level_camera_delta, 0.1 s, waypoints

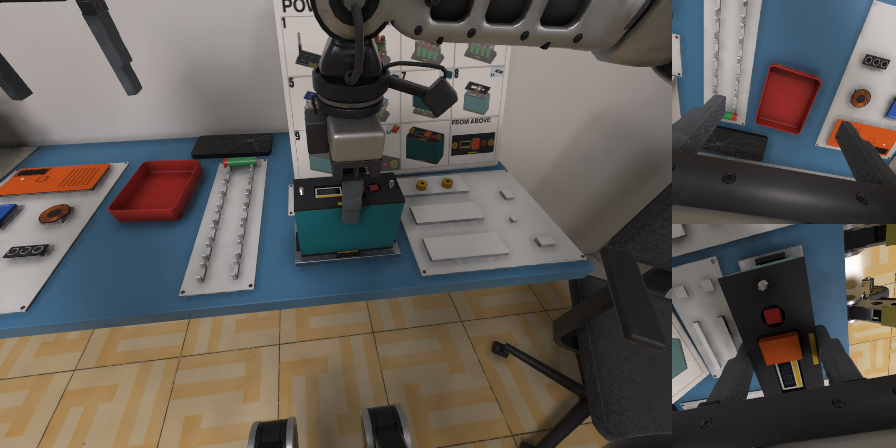R 14 235 262, 0 100 0, 12 0 -99, 57. L -293 115 315, 0 100 0, -99 0 -11, 110. Base. Camera 328, 0 74 67, 100 0 0

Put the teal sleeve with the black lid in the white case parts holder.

R500494500500500500490 L500500501 B500500500
